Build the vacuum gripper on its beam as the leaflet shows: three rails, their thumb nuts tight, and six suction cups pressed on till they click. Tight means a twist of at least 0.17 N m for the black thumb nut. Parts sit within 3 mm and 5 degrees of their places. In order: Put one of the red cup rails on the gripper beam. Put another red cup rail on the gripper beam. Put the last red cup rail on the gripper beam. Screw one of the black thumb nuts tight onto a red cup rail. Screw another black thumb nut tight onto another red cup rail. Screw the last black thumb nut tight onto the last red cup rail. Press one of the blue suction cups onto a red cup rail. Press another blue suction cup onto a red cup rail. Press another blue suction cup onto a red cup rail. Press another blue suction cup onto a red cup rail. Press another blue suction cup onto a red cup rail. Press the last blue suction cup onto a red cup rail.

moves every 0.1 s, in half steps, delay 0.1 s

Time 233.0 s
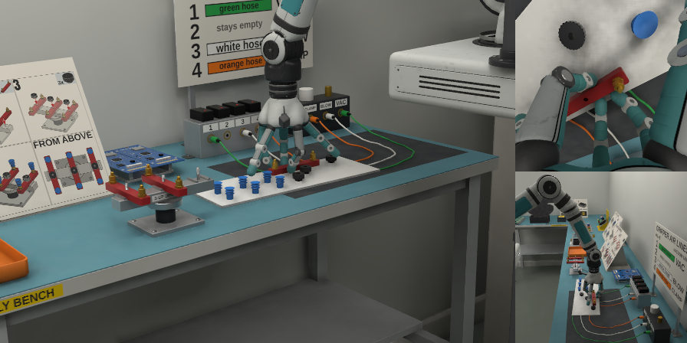C516 R511624693500600500441500581026t500479646i612463629m513517646r488516647l387463629e553474660

Rt500505500m497496500r503496500
Rt500499500m497496500r501500500
Rt500501499m500499500r501498499
Rt500510495i498501502m497494496r505493495l501500501
Rt500518490i494502505m493489492r509487491l504501504
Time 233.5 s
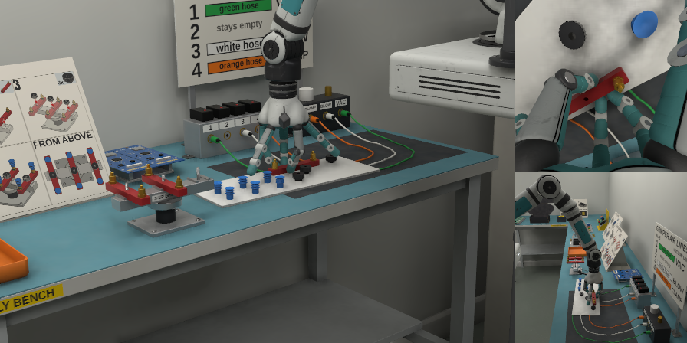C516 R511624693500600500441500581020t500480647i612463629m510514647r490514647l387463629e553474660

Rt500522486m490485489r512483488l507502506
Rt500521487i494502505r510484489l507503506
Ri494502505m492485490r508484490l506502505
Ri494502505l506502505
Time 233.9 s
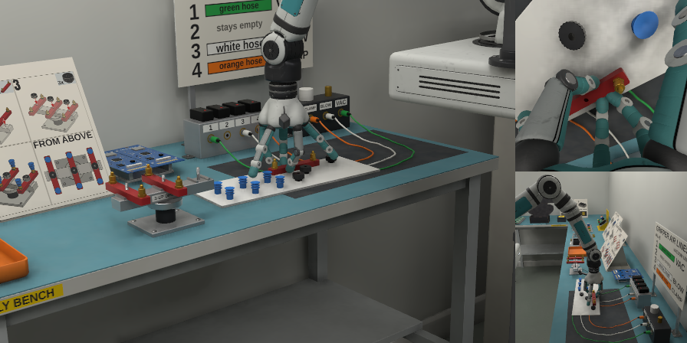C516 R511624693500600500441500581015t500483646i607465634m507513645r493513646l393465635e553474660

Ri494502504m493485490r507484490l506502504
Ri494502504r507483490l504501503
Ri493502504r506483490l502501502
R504486501i493502504m494485491l503501502
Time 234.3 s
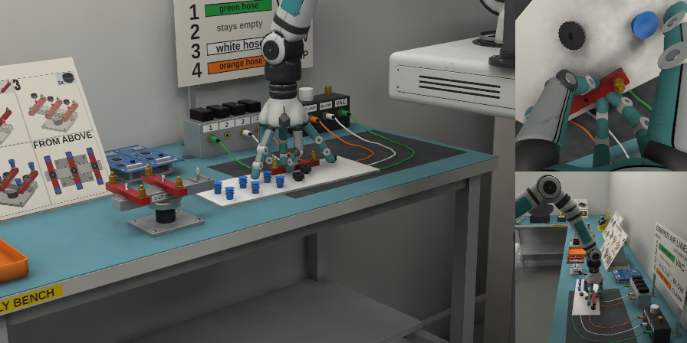C516 R511624693500600500441500581015t500483646i599468640m507513645r493513646l400468640e553474660

R503468499l501500501
R501446496500498500500i495502502l501500500
R498428489500492500500
R485422467501476498500i497501501m495484491r506483490l501501501
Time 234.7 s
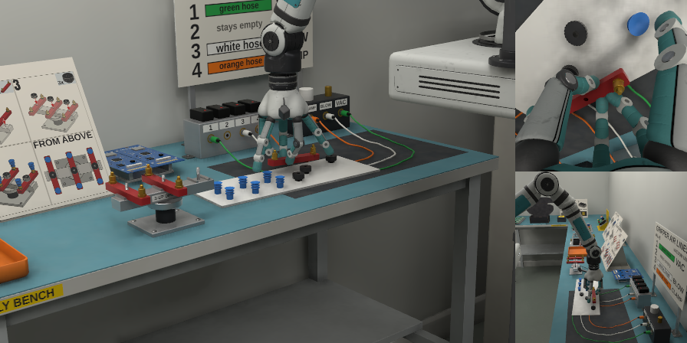C516 R511618693500600500441500581015t500483646i592470644m507513645r492513646l402468641e555469658

R471424440501456498500r505483490l504501502
R458436416501440498500
R451450401499428497500r505482490l501500500
R448466393499424497500l502501501
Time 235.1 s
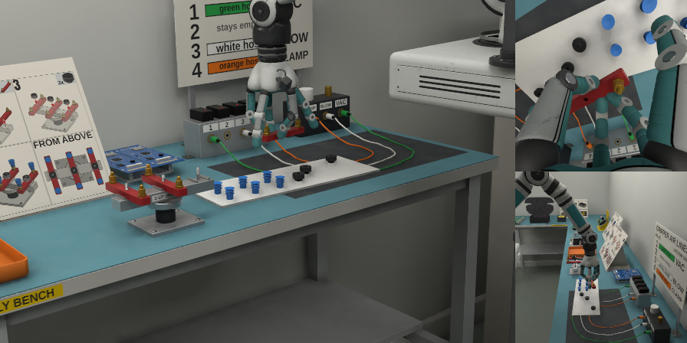C516 R505602680500600501419500559015t500483646i589471645m507513645r492513646l406469643e558459646

R444474392499424497500
R445482390499424497500
R445488388498424499500m496484491r504482490l503501501
R445494388498424499500
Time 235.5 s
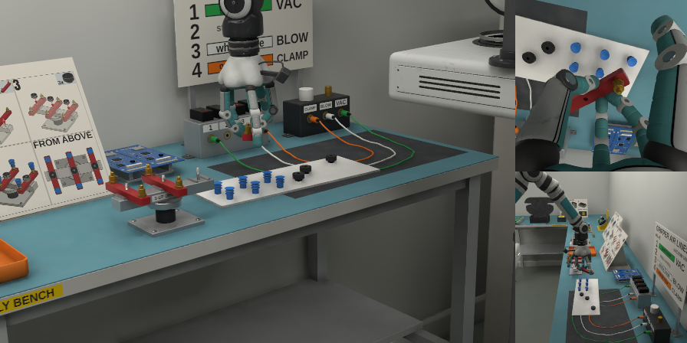C516 R492596656502600502400502503015t500482646i589471645m507513645r492512646l407470644e555457633

R447498391499426497500
R450504398499436497500m497484491l502501501
R456508411498452499500
R469510435497472501500
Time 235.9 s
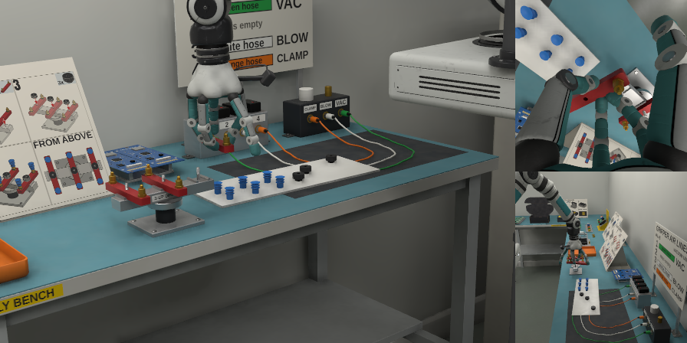C516 R479596632503600503414504450015t500482646i589471645m507512645r492512646l410471645e548461622

R481508459497488501500
R492504480
hold
Rm498484492r503482491
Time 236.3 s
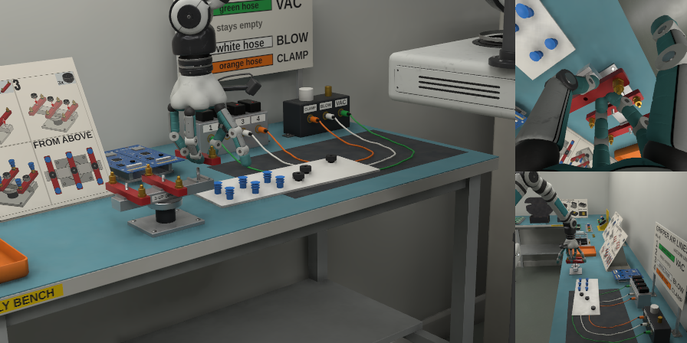C516 R473598622503600502421504438015t500482646i589471645m508512645r492512646l411471645e545464617

hold
R504498500
R504506500505498504500
R505512498508496507500
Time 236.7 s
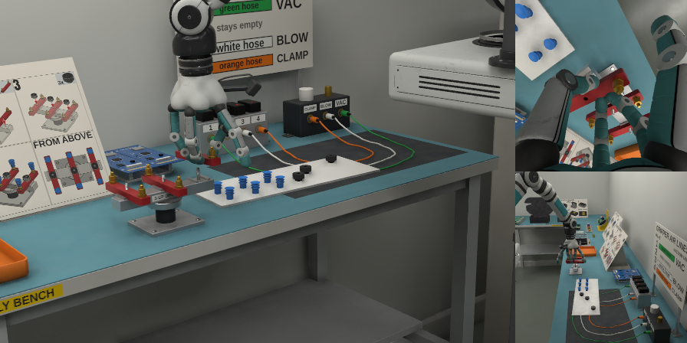C516 R474599622503600502421503439015t500482646i589471645m508512645r492512646l411471645e545464617

R505512498
R504510500503498503500m499484492r502482490
R504510501
R502510501
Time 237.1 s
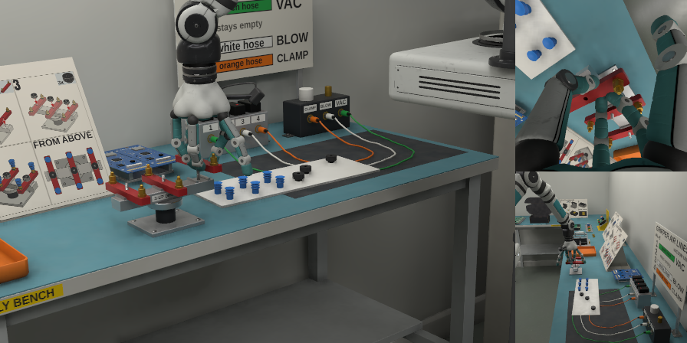C516 R474602622499600506422503437015t500482646i589471645m508512645r492512646l411471645e544464616

R502514501
R503516499
R504516500
R504512500t500522486m499484492r501482491
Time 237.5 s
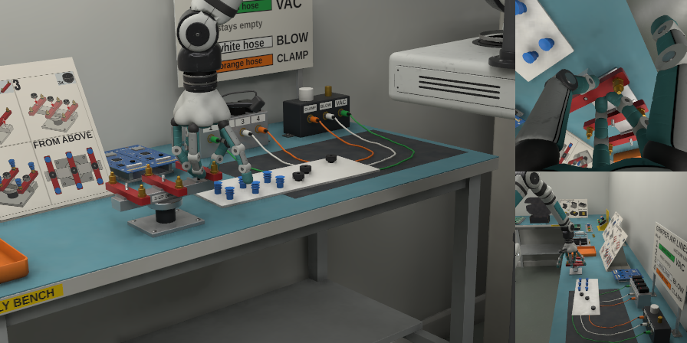C516 R474606622499600506422503437015t500482646i589471645m508512645r492512646l411471645e542466616

hold
R502500501
hold
hold
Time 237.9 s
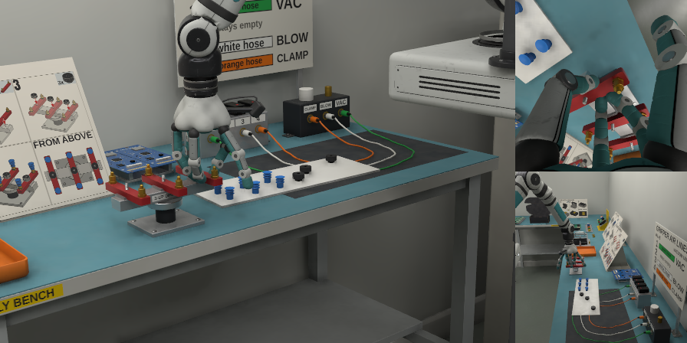C516 R474607622499600506422503437015t500482646i589471645m508512645r492511646l411471645e541467616

Rt500517490m497490495r504489494
R503502499t500506497m500496498r500495498
Rt500499500m501500500r499500500
R504504500m501501500r499501500
R504502500t500501499
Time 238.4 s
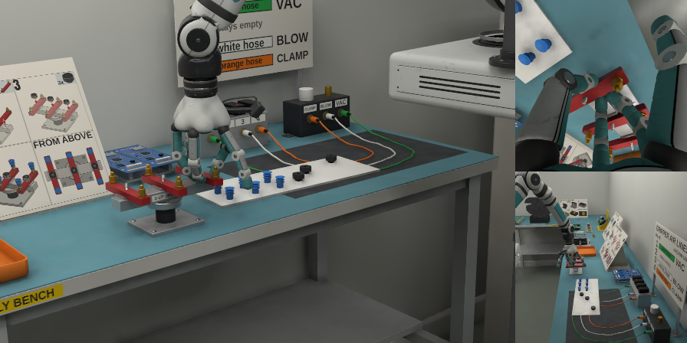C516 R474607622499600506422503437016t500479647i589471645m508512645r492511645l411471645e541468616

R504498500t500501499m501502500r498502501
R504488501t500499499m502503500r497504501
R504476501t500496499i508498496m504505500r494508501l492497496
R504468500i515495491m504504501r494507501l487496492
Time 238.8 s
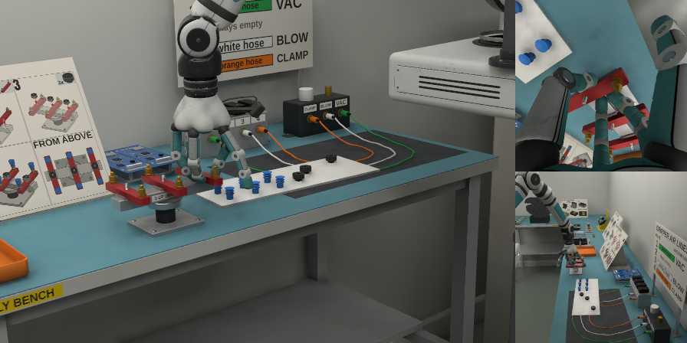C516 R474607622499600506422503437019t500479647i589471645m509514645r491513645l411471645e542467616

R503468499t500498500i516495490m503504501r496504501l484495490
R503480499i514495490m502502501l487496491
R502492501t500501500i510497493l490497493
Ri506498495m501501501l493497494
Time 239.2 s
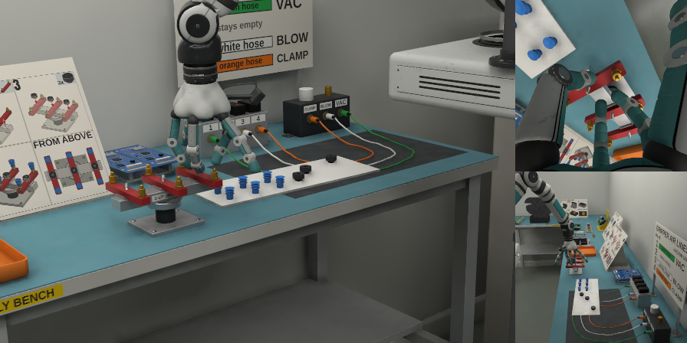C516 R474601622499600506422503437032t500475646i606466635m513518646r486519647l395466636e544464616

Ri503499497l495498496
hold
Rt500491503i498501502m506508503r495508503l502501501
Rt500470507i489504509m518525506r482525506l511504508
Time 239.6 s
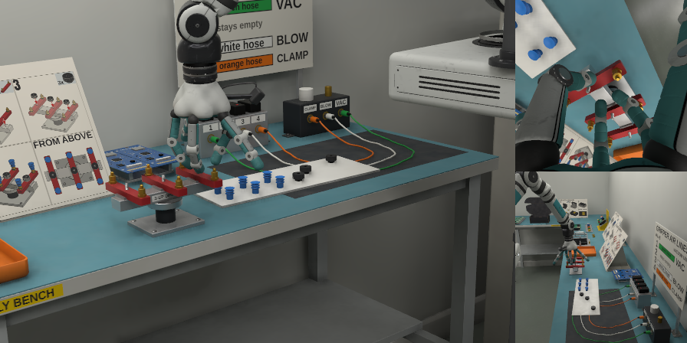C516 R474601622499600506422503437032t500476646i612464630m514519647r485519647l388464630e544464616

Rt500452504i480507514m530542503r470542503l520506513
Rt500447497i477507514m532544497r468544497l522507513
Rm522531494
Rt500481495r489515495
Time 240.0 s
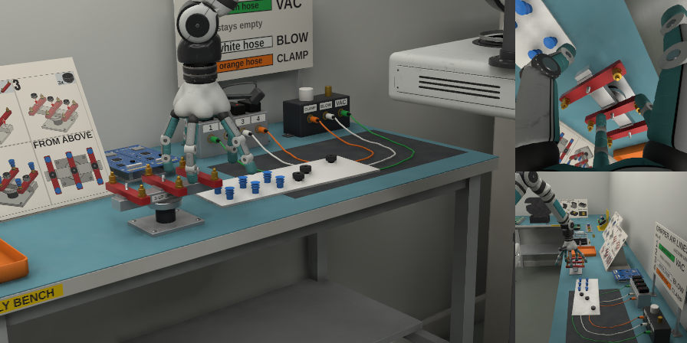C516 R474601622499600506422503437126t500428652i594470643m542558652r458558652l406469642e544464616

hold
Rt500498499
R504498501t500506499i498501500m500499499r500500499l503501500
R514496514500498500500t500510499i494502500m497496499r503496499l506502500
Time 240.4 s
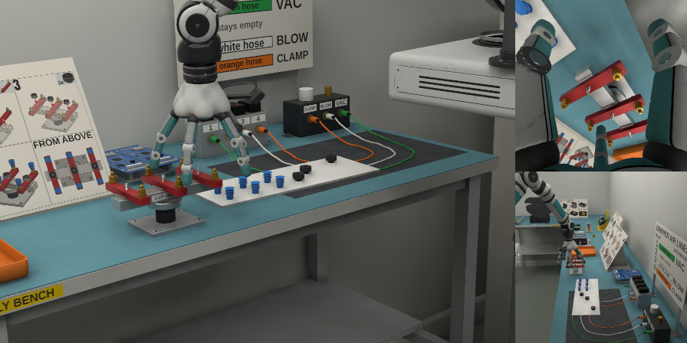C516 R474601622499600506422503437158t500410647i586472647m552573647r447572647l414472646e544464616

R529492532500494500500t500512500i492503500m496493500r505494500l508503500
R546490553498478499500t500510500i491503500m495492500r506492500l509503500
R561490572499462497500t500507500i491503500m494492500r506492500l510503500
R571492586499448497500t500505500i490503500m494492500r506492500l510503500
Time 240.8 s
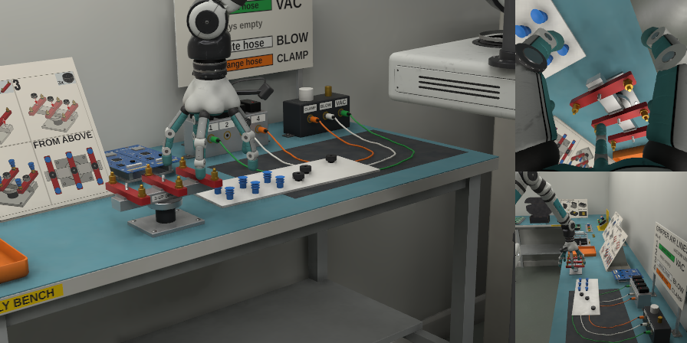C516 R479600628499600506428503431143t500423647i577475647m548565647r453566647l423475647e548461619

R577494592497440497500t500504500i490503500m494492500r506492500l510503500
R579498593497436497500t500504500i489503500m494491500r506491500l510503500
R579504593497436497500t500505500i489503500m494491500r506491500l511504500
R579510593499436497500t500506500i489504500m493491500r506491500l511504500
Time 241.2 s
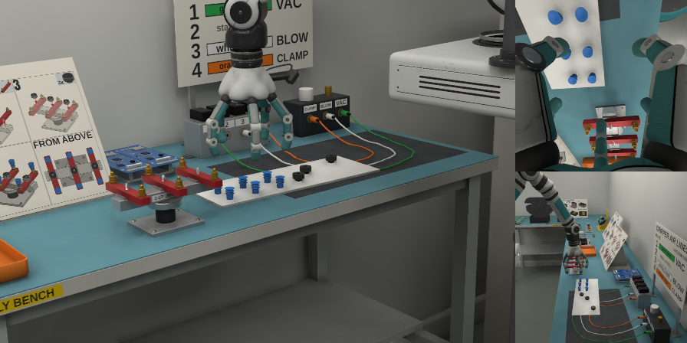C516 R496599648499600503464502407121t500430647i565479647m540555647r460555647l436479647e556455630

R577516592499436497500t500508500i490504500m493491500r506491500l511504500
R570526583499444497500t500508500i490504500m493491500r507491500l511503500
R560534569498456499500t500508500i489503500m493491500r507491500l511503500
R542532548500474500500t500508500i489503500m493491500r507491500l511503500
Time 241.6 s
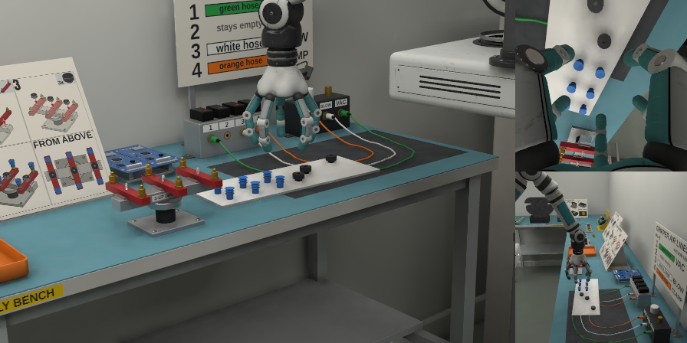C516 R512604668500600500510500401098t500438647i552483647m532544647r468544647l449483647e561455641

R526526529503490499500t500509500i489504500m493491500r507491500l511504500
R512512513t500510500i489504500m493491500r507490500l511504500
R506502502t500511500i489504500m493490500r507490500l511504500
R503498499500500500500t500511500i489504500m493490500r507490500l511504500
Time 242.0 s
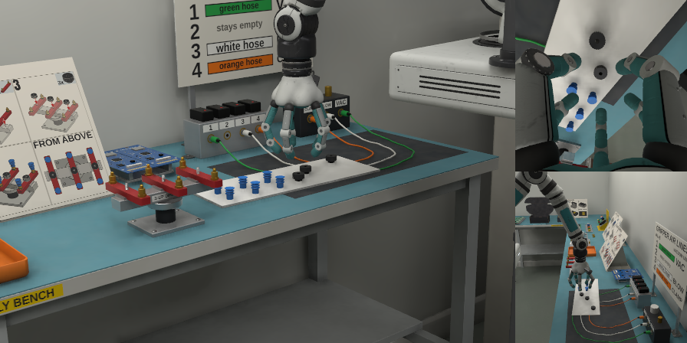C516 R518610676500600500522500402072t500450647i539487647m524533647r476533647l462488647e560458647

Rt500511500i488504500m493490500r507491500l511504500
Rt500511500i494502500m496495500r504495500l505502500
Rt500511500i494502499m497495499r504495499l505501500
Rt500511500
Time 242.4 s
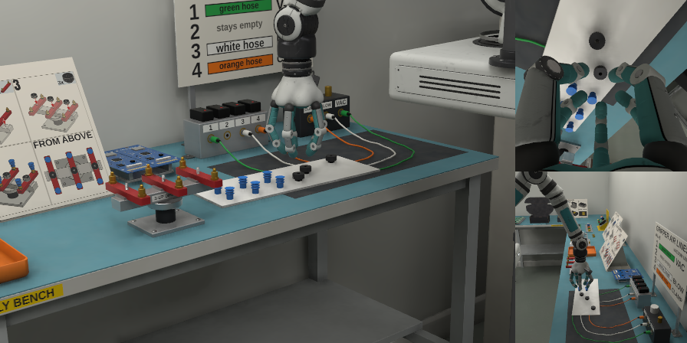C516 R518610675500600500522500403045t500464647i527492647m516523647r483523647l474492647e560458647

R502506501t500502499i495501498m497496498r503496498l504501498
R502524501t500505498i490503496m494491496r506491496l510503496
R502540501501500503500t500503500i500500501m500500501r500500501l501500500
R502548501t500503499i498501499m499498499r501498499l502501499
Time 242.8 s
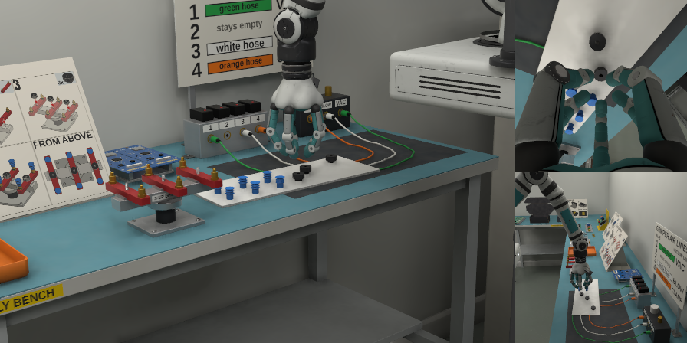C516 R518612676500600500522500402031t500472646i521493645m513518645r487518645l479493645e559460648

R502546501t500508497i491503496m495493496r505493496l509503496
R503536499t500501501i503499501m502503501r498503501l497499501
R503522499
Ri509497504l492498504
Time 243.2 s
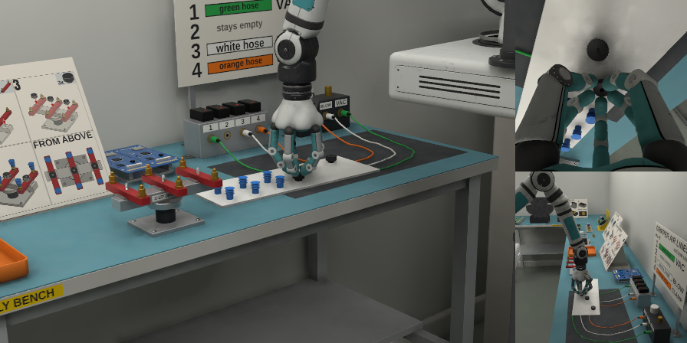C516 R518622676500600500522500403019t500479644i515495643m510513642r490513643l484495643e554467652

Ri506498503m504506504l496499502
Ri502499501m501502502
R504498500m500501501
Ri499500499
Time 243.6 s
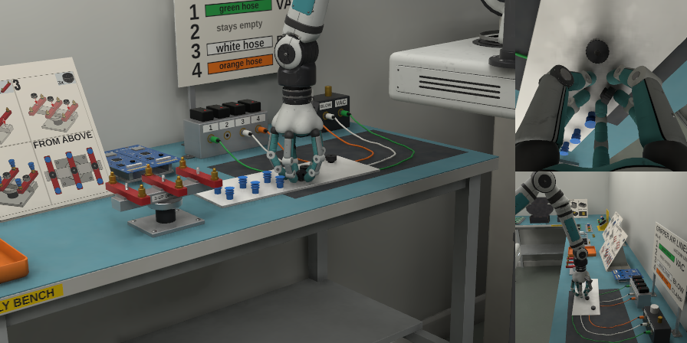C516 R518623676500600500522500403034t500476647i524492647m516521648r486520646l477492647e553468652

Rm499499499
R502500501
Rm499498499
hold
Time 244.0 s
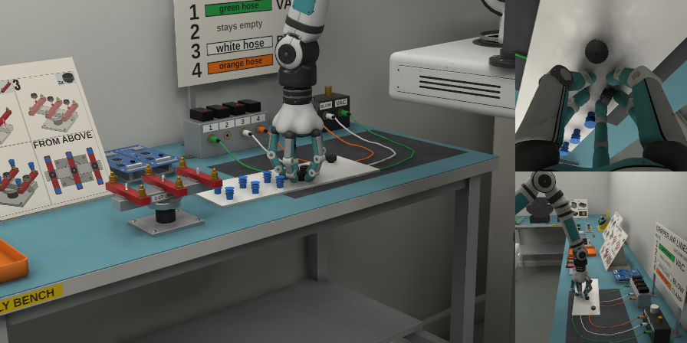C516 R518624676500600500522501402034t500476647i523492647m515521647r486520646l477492647e553468652

Rm499498499
hold
hold
Rt500504500i497501500m499500500r502498500l504501500
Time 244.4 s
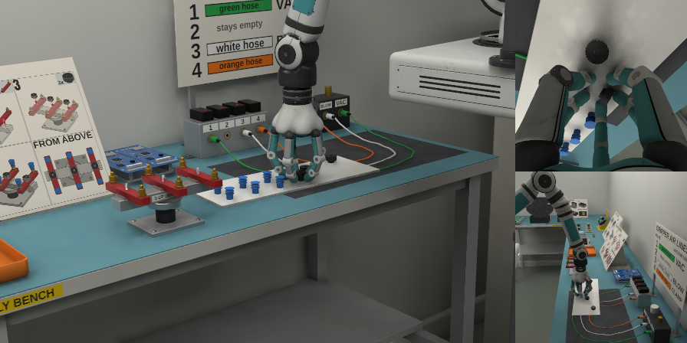C516 R518624676500600500522501402033t500476647i523492646m515520646r486520646l477492647e553468652

Rt500506500i496502500m500500501r503496500l505502500
Rt500506500i496502500m500500501l506502500
Rt500506500i495502500m500499500r503496500l506502500
Rt500506500i495501500m500500499r499500500l506502500
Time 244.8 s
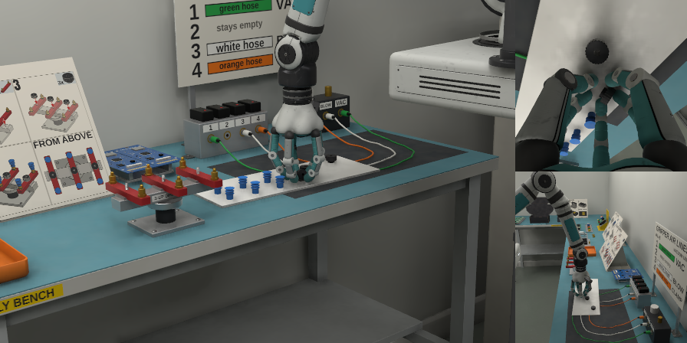C516 R518624676500600500522501402028t500480647i521493647m515520647r487518647l480494647e553468652

Rt500506500i495501500r499501500l506502500
Rt500506499i500500499l506502499
Rt500506499i501500499l506502499
Rt500506499l506502499
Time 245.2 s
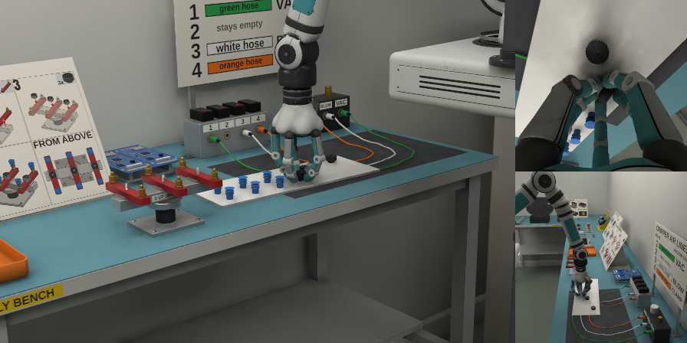C516 R518624676499600500522501402024t500487647i517494647m515520646r486518647l487496647e553468652

Rt500505500l506501500
Rt500505499l508501501
Rt500503498i496502499m498496499r504495498l509501498
Rt500509494i488504494m493490495r509489493l514502490
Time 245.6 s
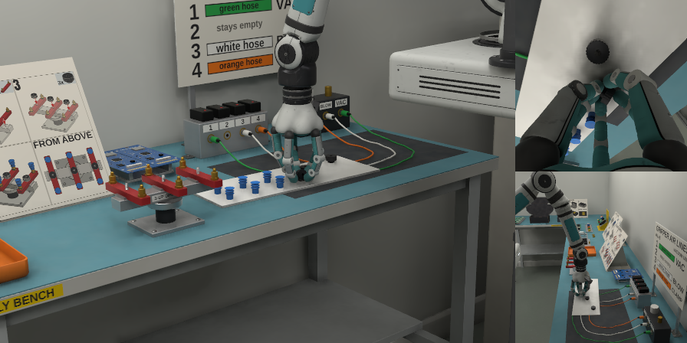C516 R518623676499600501522501402021t500492648i518494646m515521646r487518647l491499649e553468652

Rt500514490i482506489m488484490r513483488l521504482
Rt500514490i481507488m488484489r513483488l522504482
Rt500508494i493506495m491489493r508490493l515501489
Rt500506496i499505499r506496497l514499491
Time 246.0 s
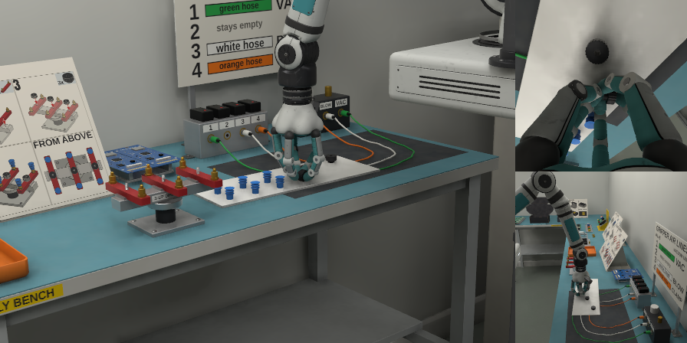C516 R518624676500600500522501402010t500496644i509494642m514518645r491510643l493503646e553468652

Ri499506499m489489492
Rm489488492l515499491
Rt500495500i504499500m502503500r498503500l498494501
hold
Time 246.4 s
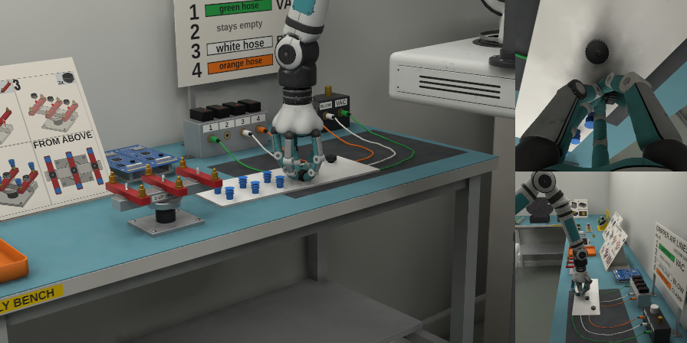C516 R518624676500600500522501402011t500496644i510494643m514518646r490510643l492503646e553468652

Rt500495500i504499500m503503500r498503500l498494501
Rt500494500i504499500m503503499r498504500l497496500
Rt500494500i504499500l497497500
Rt500494500i504500500m502504500r498503500l497498501
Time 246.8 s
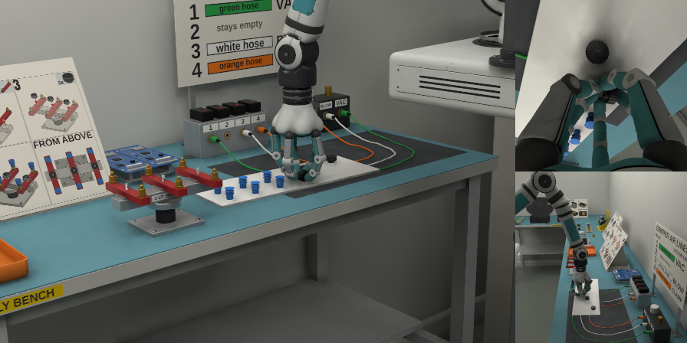C516 R518624676500600500522501402020t500489645i514492643m516521646r488513643l489498647e553468652

Rt500494500i504500500m503506501r498504500l496499500
Rt500493500i506500501r498505501l496499500
Rt500492501i507500502m502503501r497506502l496499500
Rt500490502i508499503r496507503l496499500
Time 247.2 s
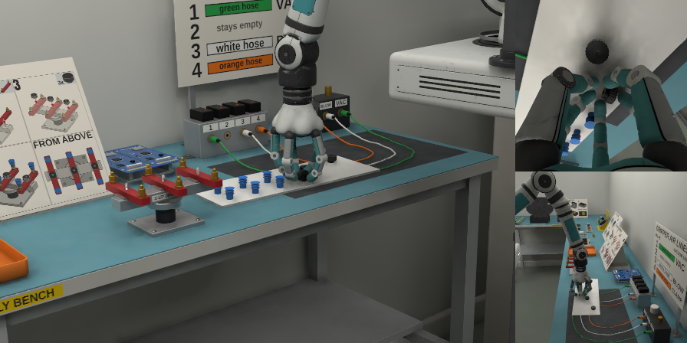C516 R518624676499600500522501402034t500480644i519492643m520527646r486518644l484495647e553468652

Rt500492502i507499503l496499500
Ri505499502l496499500
Rl496498500
R502496501t500499500l496498499
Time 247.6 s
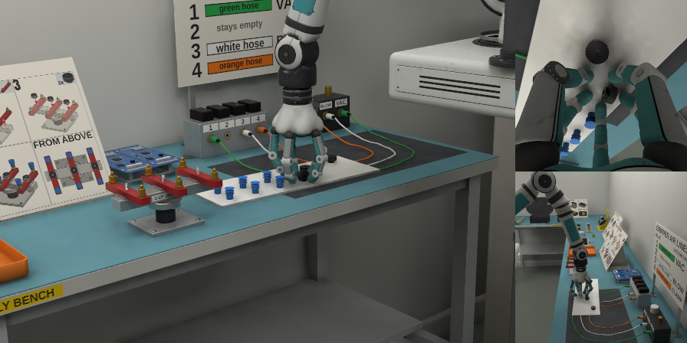C516 R518624676499600500522501402047t500470647i528491646m521528646r482524646l480494647e553468652

R500490500498500499500l496498499
R497486503l496499500
R494488504l495498501
R493490506l495499501
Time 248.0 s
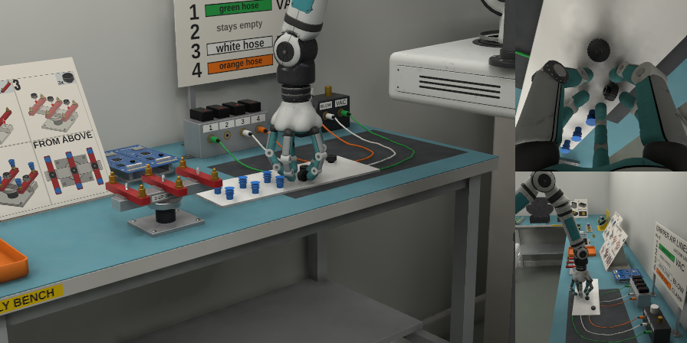C516 R517622676500600500522500402047t500470647i529490647m521528646r482525646l476492646e553467652

R495492509
R495494509
R495496507
R495496507
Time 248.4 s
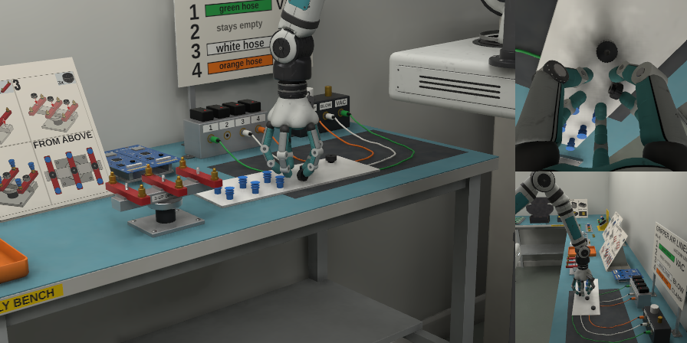C516 R515621678500600500522500402047t500470647i529490647m521528646r482525646l471491647e554467652

R495496509
R495498509
R495498509
R495496507
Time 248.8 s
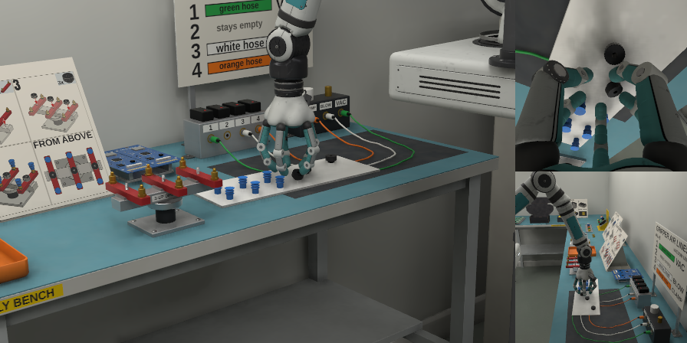C516 R514620679500600500522500402047t500470647i529490647m521528646r482525646l471491647e553468653

hold
hold
hold
R510498495t500503500i497501500m499498500r502498500l504501500
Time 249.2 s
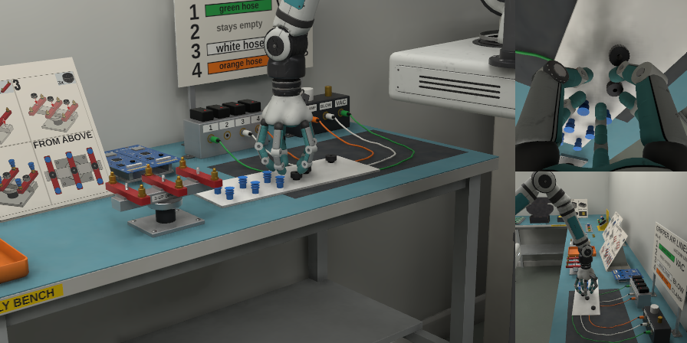C516 R513620680500600500522500402047t500470647i529490647m521528646r482525646l471491647e553468653

R516496491t500505500i496502500m497496500r503497500l505501500
R519498488t500505500i495502500m495493500r503496500l505501500
R520500486t500501500i499501500m499500500r501499500l502501499
R514504490t500505498i493502497m496496498r504494497l508503497
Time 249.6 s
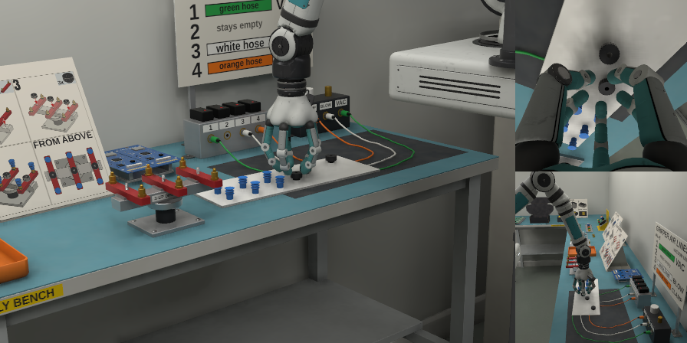C516 R516620678500600500522500402038t500474647i525492647m517523646r484522647l475492647e554467652

R508510495t500501500i499500500m499499500r501499500l501500500
R505514498m498497501r501499501l500500501
R502512501m499498501
R502508501t500502499i497501499m499498499r502498499l503501499
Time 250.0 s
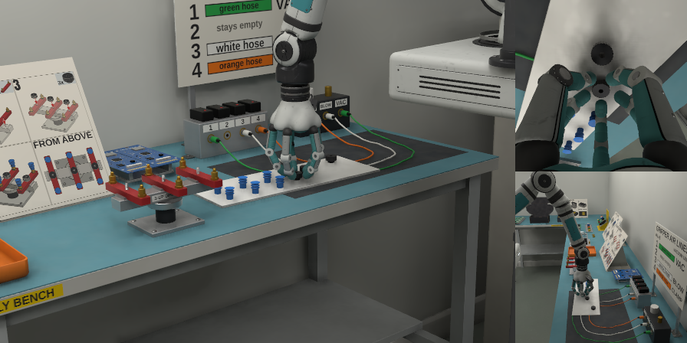C516 R517623677500600500522500402034t500476646i523493646m516522647r486520647l477493646e553468653

Rt500500501i500500501m499498500r500500499l499500500
Rt500499500i501500500r499500500
Rr499501501
Rt500502500i498501500r500500501l501500500
Rt500505500i496501500m498497500r503497500l505501500
Rm497496500r503496500
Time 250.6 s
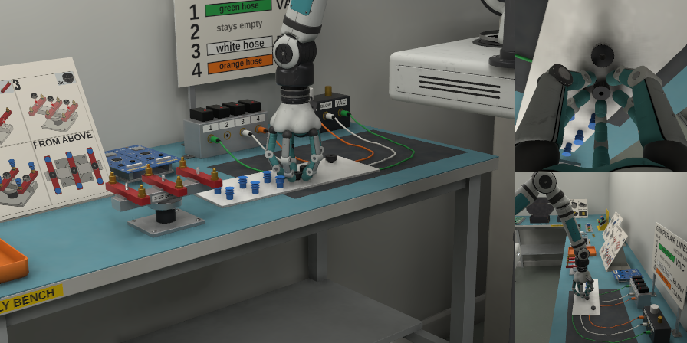C516 R517624677500600500522500402032t500476646i523493646m514520647r486520647l477493647e553468653

Rt500505500i495501500m497496500r503496500l505502500
Rt500505500i495501500m497496500r503496500l505502500
Rt500505500i495502500m497496500r503496500l505502500
Rt500501499i498501499m499499499r501498499l502501499
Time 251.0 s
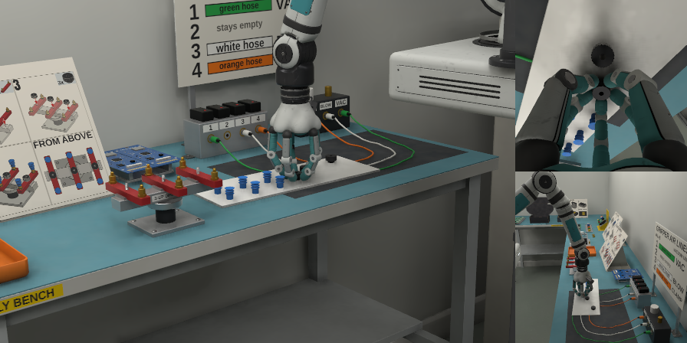C516 R517624677500600500522500402022t500481647i519494647m512516647r489516647l482494647e553468653

Rt500506496i490503494m494492494r506492494l509503494
Rt500512492i483505489m490486489r510485489l517505489
Rt500515491i479507486m487482487r513482486l521507486
Ri480506487m488483488r512483487l520507487
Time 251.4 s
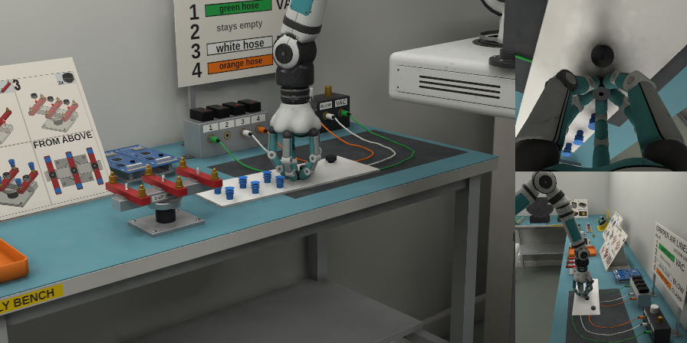C516 R517624677500600500522500402019t500483646i517495646m510514646r490515646l484494646e553469653

Ri480506488r512483488
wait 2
R504484500
R503468499
R501448498
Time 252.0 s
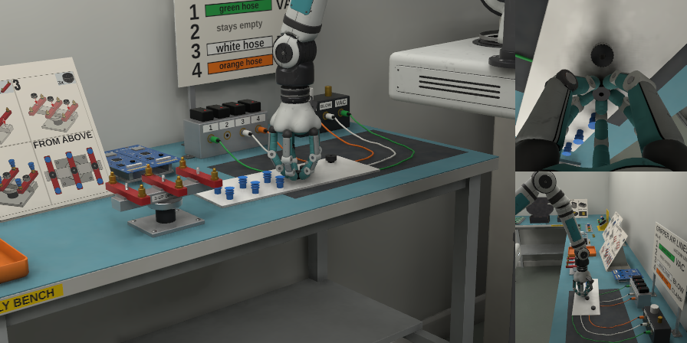C516 R517622677500600500522500402018t500483646i517495646m510514646r490515646l484494646e553468653

R494432493500496500500
R477424475500488500500
R458426457500480500500
R440436437500470500500
